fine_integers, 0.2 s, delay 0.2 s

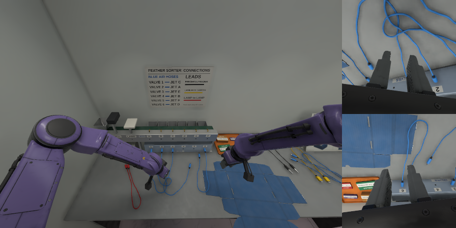R 426 -275 243, 17 3 -99, -18 98 0, 30. L 453 41 112, 28 -21 -94, 61 79 0, 30. Base. Head 0 38. Camera 136 0 788, 79 0 -62, 0 -100 0
42644,-27462,24279,-2747,29567,250,3008,45308,4068,11190,9105,26486,-1617,3015,0,0,0,4,6647

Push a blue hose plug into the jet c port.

42650,-27474,24271,-2747,29568,254,3008,46020,5162,11071,5307,27492,-929,3515,9,-1,-3,-8,6642
